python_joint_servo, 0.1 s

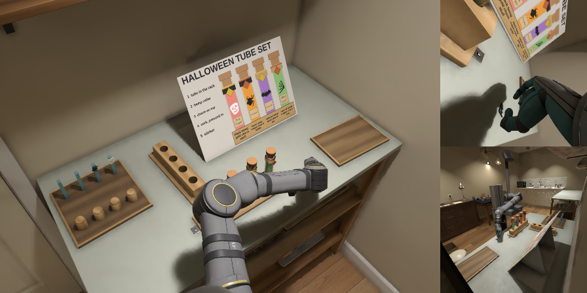R joints 18 80 -69 88 -50 -44 72, 347 -524 27, -11 -40 -91, 85 -51 12, 14, tips 14 21 91, 14 58 91, 5 36 62. Torso joints 598. Base. Camera -68 138 960, 55 -39 -74, -57 -82 0
arm.servo_j([0.311, 1.403, -1.206, 1.528, -0.865, -0.766, 1.265])
arm.gripper.move(0.014)
arm.move_thumb(0.014, 0.021, 0.091)
arm.move_index(0.014, 0.058, 0.091)
arm.move_middle(0.005, 0.036, 0.062)
torso.move(0.598)
base.move(0.000, 0.000, 0.000)

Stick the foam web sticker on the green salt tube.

arm.servo_j([0.404, 1.359, -1.154, 1.439, -1.039, -0.756, 1.548])
arm.move_thumb(0.015, 0.021, 0.091)
